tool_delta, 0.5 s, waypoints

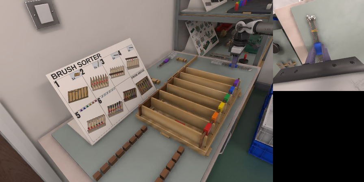R 544 482 871, 0 100 0, -65 0 -76, 20. Base. Camera 1308, -6 58 81, 99 10 0

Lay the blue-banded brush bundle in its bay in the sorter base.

R500499475500500500480 B500500500
